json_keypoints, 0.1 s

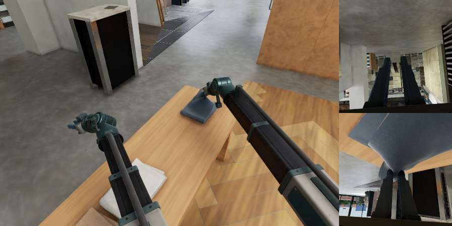R 951 -179 534, 72 -1 -69, 2 100 1, 8. L 801 470 594, 63 64 -44, -71 70 0, 18. Camera 98 204 1158, 76 -16 -63, -23 -97 -2
{"right": {"points": [864.2, -178.1, 617.5, 950.5, -193.3, 534.4, 951.0, -165.1, 534.5]}, "left": {"points": [724.5, 393.2, 647.2, 787.0, 482.9, 594.2, 814.0, 456.2, 594.4]}}

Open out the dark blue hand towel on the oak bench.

{"right": {"points": [879.5, -185.4, 610.3, 958.3, -199.4, 519.8, 958.9, -172.6, 520.1]}, "left": {"points": [724.5, 393.2, 647.4, 787.0, 482.9, 594.3, 814.0, 456.1, 594.5]}}
